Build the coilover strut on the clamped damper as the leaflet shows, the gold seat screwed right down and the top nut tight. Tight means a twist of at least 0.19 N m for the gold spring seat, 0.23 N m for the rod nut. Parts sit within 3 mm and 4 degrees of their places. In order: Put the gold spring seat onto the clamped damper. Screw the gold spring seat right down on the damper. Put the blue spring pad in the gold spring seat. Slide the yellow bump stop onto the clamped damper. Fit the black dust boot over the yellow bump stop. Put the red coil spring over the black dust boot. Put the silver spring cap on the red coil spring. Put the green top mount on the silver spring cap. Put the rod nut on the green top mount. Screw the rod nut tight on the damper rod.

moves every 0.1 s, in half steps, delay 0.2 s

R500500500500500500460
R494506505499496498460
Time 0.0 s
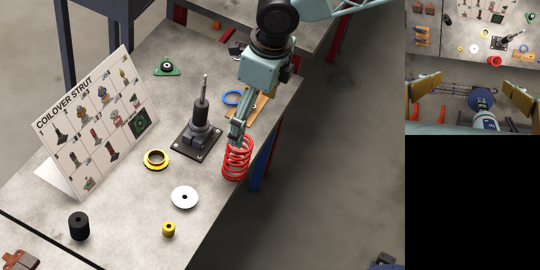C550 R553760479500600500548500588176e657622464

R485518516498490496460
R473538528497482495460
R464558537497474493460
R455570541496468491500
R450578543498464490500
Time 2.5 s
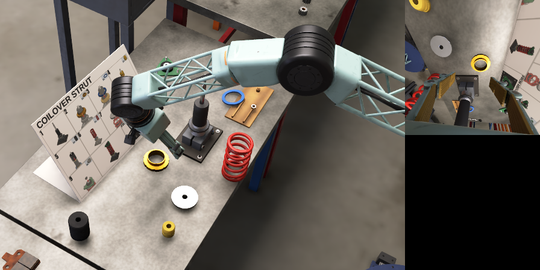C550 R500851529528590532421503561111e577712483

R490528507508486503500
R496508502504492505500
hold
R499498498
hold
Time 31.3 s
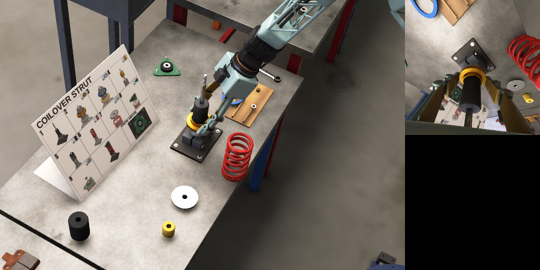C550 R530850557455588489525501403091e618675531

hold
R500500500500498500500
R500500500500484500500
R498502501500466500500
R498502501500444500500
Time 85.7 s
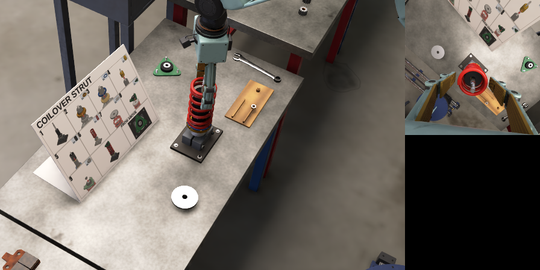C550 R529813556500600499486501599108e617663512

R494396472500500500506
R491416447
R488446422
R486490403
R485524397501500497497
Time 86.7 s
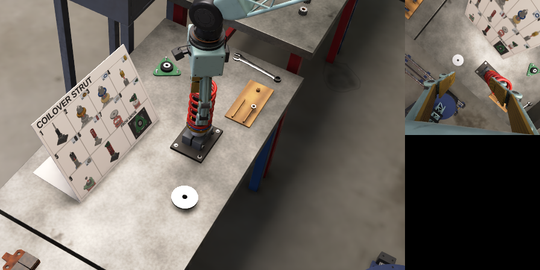C550 R524800523501600501487499599110e619652491

R487582429
R488584437
R491588442
R496596453
R497604464
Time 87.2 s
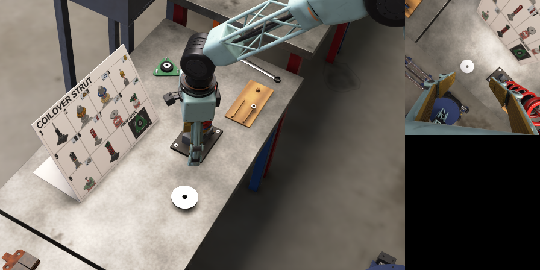C550 R521821504501600501487499599110e609660483

R495610476
R496610486
R497606495
R500598500
R499576503
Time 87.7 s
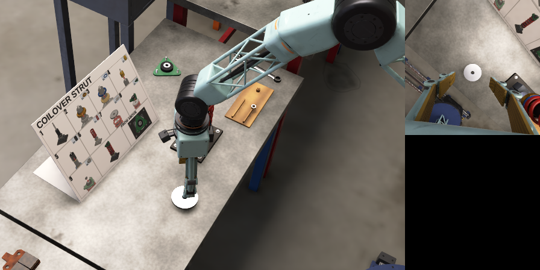C550 R519849496501600500487500599111e597674481

R499550503
R501522502
hold
hold
hold
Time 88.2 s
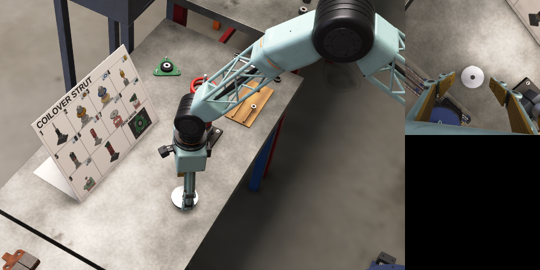C550 R519864496500600500487500599111e590685482

R500510500
R500520500
R503530501
R504530500
R503528501
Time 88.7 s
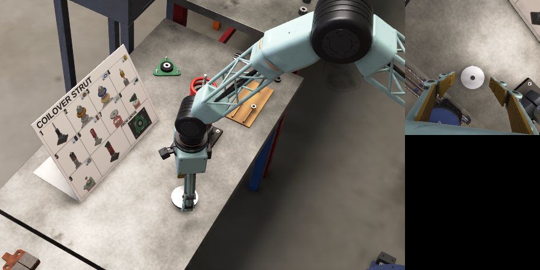C550 R519866497500600500487500599110e589686482

R501524502
R501514502
hold
hold
R500500500500500500460
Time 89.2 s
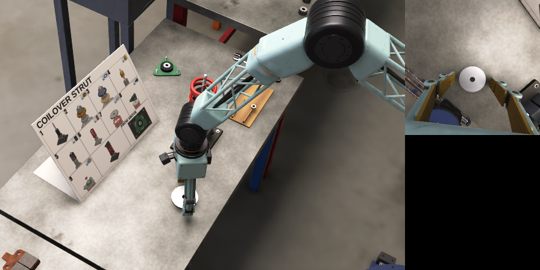C550 R520872497500600500487500599111e587691483

R500500500500500500460
R500500500500500500460
R500498500500500500468
hold
R500500500
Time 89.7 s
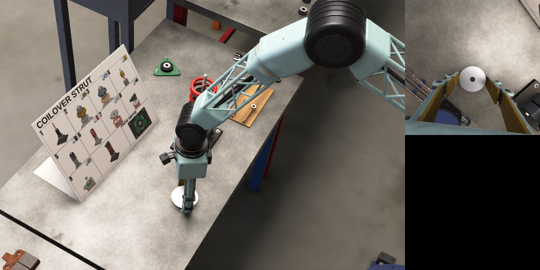C550 R520872497500600500487500599083e587691483

R500498500
R500486500
R501466497
R501438497
R502416499
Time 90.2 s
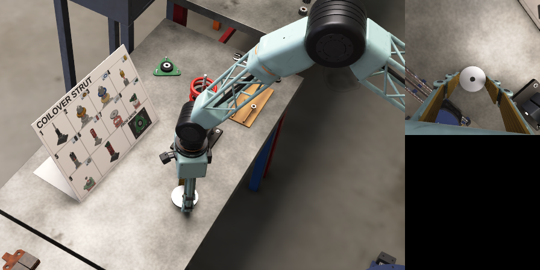C550 R520870497500600500487500599083e587690483

R502406499
R501410497
R501432497
R499454498
R498480501
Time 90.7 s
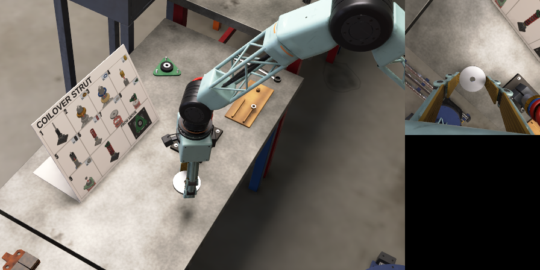C550 R520849496499600500487500599083e596676481

R500492500
hold
hold
R499484507
R500466515
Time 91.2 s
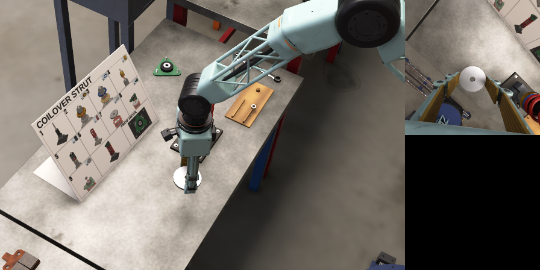C550 R520845496500600500487500599083e598673481

R503436530
R503414540
R506394546500500500500
R509390547
R510392546
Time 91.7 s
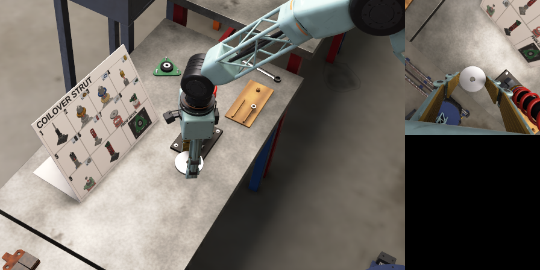C550 R521830503499600500487500599083e604666483

R509392547
R509394547
R508396551
R506408561
R507422572
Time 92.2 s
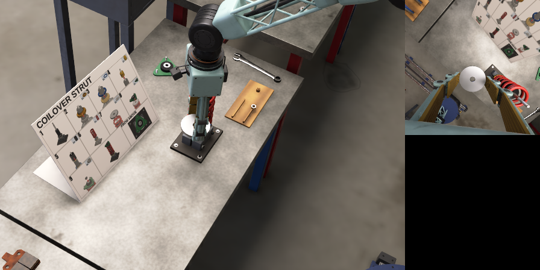C550 R523802515499600500487500599083e617653486

R509444591
R511464603
R514480610
R518490611
R520508599
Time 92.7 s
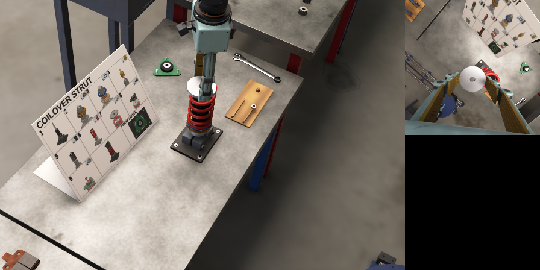C550 R526786537500600499486501599083e624649495

R514530582
R508542549
R505540520
R504522503
hold
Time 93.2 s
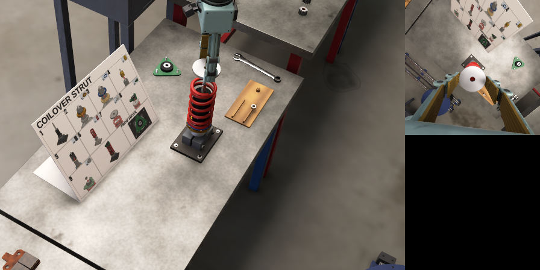C550 R530791557500600498487502599083e624655508

hold
hold
R498512496
R498526496
R498540496
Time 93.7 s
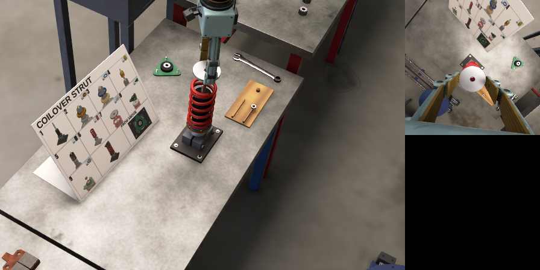C550 R530793557500600500487500599083e623655508

R498544496
R498540496
R499530498
R500522500
R499522503
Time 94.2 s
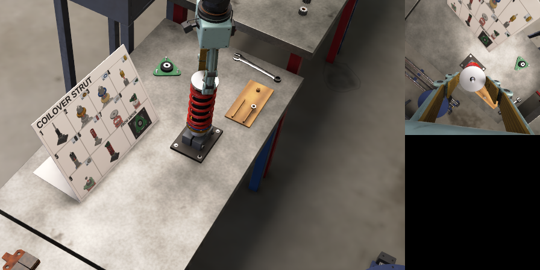C550 R530803556500600500487500599083e620659509

hold
R500506500
hold
hold
R500502500500500500524
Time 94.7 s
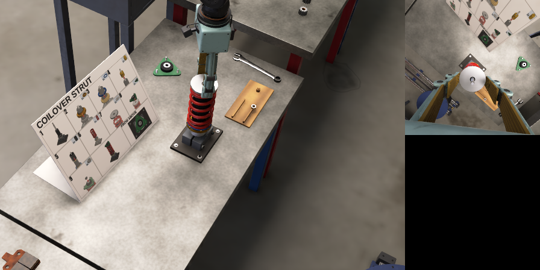C550 R529807556500600500487500599083e619660510

hold
hold
hold
hold
hold
R500496500
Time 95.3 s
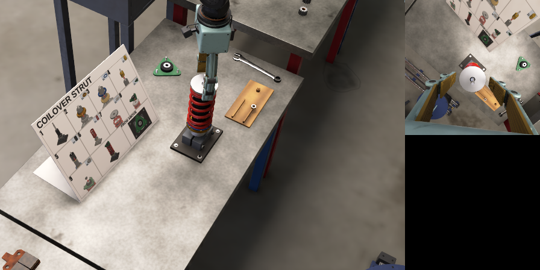C550 R529807556500600500487500599107e619661510

R498484501
R496464502
R496436511500502500500
R493416523500504500500
R483422550499508503500
R473450574498510505465
